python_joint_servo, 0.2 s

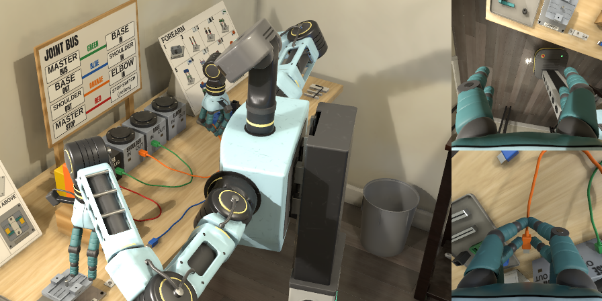R joints 43 113 -68 110 99 -64 -46, 295 -535 85, -1 0 -100, 71 70 0, 0, tips 19 -3 131, 19 6 132, -19 12 131, -19 -13 131. L joints 114 88 -79 130 -65 116 -43, 303 329 312, 0 0 -100, 0 -100 0, 112, tips 19 66 131, 19 -66 131, -19 -66 131, -19 66 131. Torso joints 682. Base. Camera -185 1251 1221, 20 -81 -55, -97 -25 2
right.servo_j([0.745, 1.965, -1.185, 1.915, 1.729, -1.114, -0.806])
right.gripper.move(0.000)
right.move_thumb(0.019, -0.003, 0.131)
right.move_index(0.019, 0.006, 0.132)
right.move_middle(-0.019, 0.012, 0.131)
right.move_ring(-0.019, -0.013, 0.131)
left.servo_j([1.988, 1.542, -1.374, 2.267, -1.139, 2.020, -0.745])
left.gripper.move(0.112)
left.move_thumb(0.019, 0.066, 0.131)
left.move_index(0.019, -0.066, 0.131)
left.move_middle(-0.019, -0.066, 0.131)
left.move_ring(-0.019, 0.066, 0.131)
torso.move(0.682)
base.move(0.000, 0.000, 0.000)

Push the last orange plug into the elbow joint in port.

right.servo_j([0.747, 1.835, -1.115, 1.795, 1.694, -1.191, -1.083])
right.move_thumb(0.018, 0.021, 0.114)
right.move_index(0.019, -0.032, 0.103)
right.move_middle(-0.019, -0.023, 0.107)
right.move_ring(-0.019, 0.021, 0.109)
left.servo_j([1.988, 1.541, -1.375, 2.266, -1.139, 2.020, -0.745])
